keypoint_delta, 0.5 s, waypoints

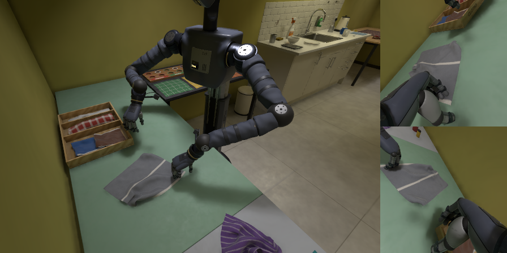R -268 618 771, 0 100 5, -33 4 -94, 46, tips 13 -5 124, 21 56 125, 4 56 126, -13 57 122, -28 77 110. L -30 717 574, 4 100 4, 99 -5 11, 36, tips 14 -3 124, 21 -55 125, 4 -54 124, -12 -56 122, -28 -76 109. Base. Camera 732, 1 61 79, 100 -2 0

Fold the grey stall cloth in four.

R543525426502491528512505516t500500500i500500500m501500500r500500500l500501500 L501504500506499501497501500t500500500i500499500m500499501r500500500l500500500 B500500500
